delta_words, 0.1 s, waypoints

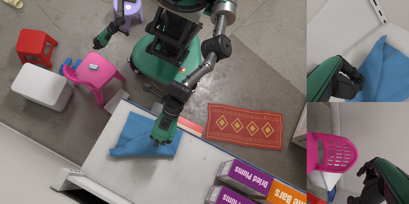R -333 1612 854, -77 61 17, -22 1 -98, 34, tips 15 13 125, 15 80 126, 7 43 74, -10 40 66, -21 39 60. L 32 1015 162, -4 99 -14, 41 15 90, 0, tips 14 -43 123, 25 -51 126, 5 -52 125, -10 -41 62, -21 -40 56. Camera 2189, 2 96 28, 100 -2 0

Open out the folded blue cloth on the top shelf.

R right 0 tipaway 0 open 1t500499500i500501500m500500499r500500500l499500499 L right 2 down 1 away 2 tipaway 1 ccw 8 tipleft 1 open 20t499515501i501487501m500487501r500501503l500500501
